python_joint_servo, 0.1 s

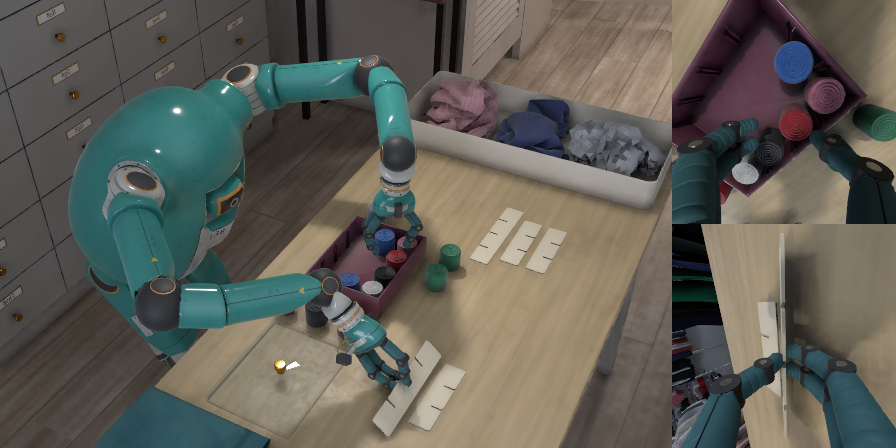R joints 95 74 -74 101 46 -58 -108, 688 -283 35, 71 -6 -70, -70 7 -71, 0, tips 0 -8 146, 12 8 146, -12 7 147. L joints 127 42 -87 80 -72 85 98, 544 24 91, -5 -2 -100, 82 56 -5, 55, tips 0 37 145, 12 -36 147, -12 -35 146. Torso joints 380. Base. Camera 1045 -1312 1262, -34 71 -62, 91 41 -2
right.servo_j([1.661, 1.290, -1.284, 1.765, 0.796, -1.008, -1.886])
right.gripper.move(0.000)
right.move_thumb(0.000, -0.008, 0.146)
right.move_index(0.012, 0.008, 0.146)
right.move_middle(-0.012, 0.007, 0.147)
left.servo_j([2.210, 0.736, -1.516, 1.394, -1.253, 1.491, 1.708])
left.gripper.move(0.055)
left.move_thumb(0.000, 0.037, 0.145)
left.move_index(0.012, -0.036, 0.147)
left.move_middle(-0.012, -0.035, 0.146)
torso.move(0.380)
base.move(0.000, 0.000, 0.000)

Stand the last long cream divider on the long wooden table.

right.servo_j([1.660, 1.290, -1.284, 1.765, 0.794, -1.007, -1.884])
right.move_thumb(0.000, -0.009, 0.146)
right.move_index(0.012, 0.009, 0.146)
right.move_middle(-0.012, 0.008, 0.147)
left.servo_j([2.185, 0.736, -1.526, 1.405, -1.271, 1.466, 1.710])
left.gripper.move(0.056)
